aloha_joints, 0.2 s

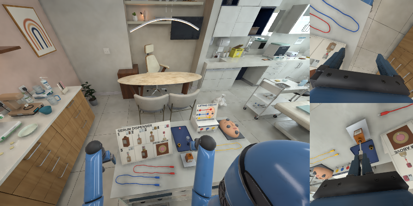R joints 34 -10 136 4 -107 -9, 358 -385 212, 31 -13 -94, 39 92 0, 11. L joints -3 8 106 0 -114 3, 471 197 144, 0 0 -100, 0 100 0, 94. Torso joints 843. Base. Camera 112 -26 900, 74 -24 -63, -31 -95 0
[-0.047, 0.135, 1.852, 0.000, -1.988, 0.047, 1.00, 0.588, -0.175, 2.381, 0.064, -1.865, -0.154, 0.12, 0.843, 0.000, 0.000, 0.000]

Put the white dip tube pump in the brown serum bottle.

[-0.047, 0.135, 1.852, 0.000, -1.988, 0.047, 1.00, 0.587, -0.208, 2.341, 0.063, -1.792, -0.158, 0.09, 0.843, 0.000, 0.000, 0.000]
